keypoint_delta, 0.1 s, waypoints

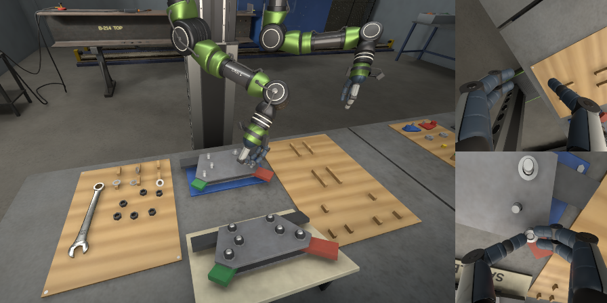R 100 487 536, 0 100 0, 75 0 67, 11, tips 0 -15 130, 12 12 130, -12 14 131. L 492 373 792, 0 100 0, -31 0 -95, 55, tips 0 37 146, 12 -35 146, -12 -36 146. Base. Camera 537, 2 63 77, 100 -4 0

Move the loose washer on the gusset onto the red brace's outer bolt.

R500511501508499507492499493t500508495i500494497m500492495 L500500499499501497502500505i500500500m500500500 B500500500
